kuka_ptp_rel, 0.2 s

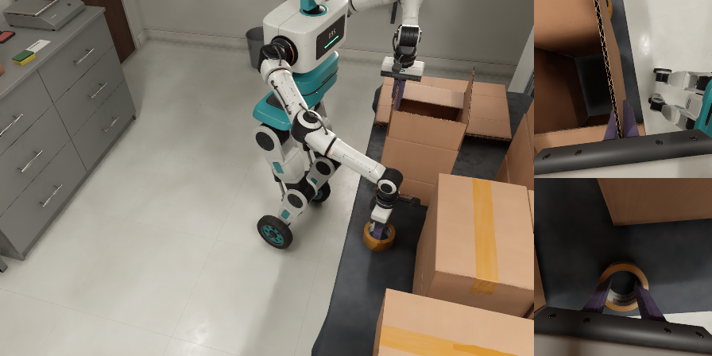R joints 76 37 -94 42 -88 73 0, 589 -408 30, 0 0 -100, 9 -100 0, 52. L joints 117 -3 -106 71 -58 84 -7, 451 -69 299, 0 0 -100, -97 -26 0, 3. Torso joints 355. Base. Camera 861 -1326 1248, -44 54 -71, 81 58 -6

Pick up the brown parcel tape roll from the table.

R: GRIP(80.3)
L: PTP_REL {A1 -1.15, A2 0.53, A3 0.42, A4 -0.60, A5 -1.42, A6 0.65, A7 -7.25}
L: GRIP(0.3)
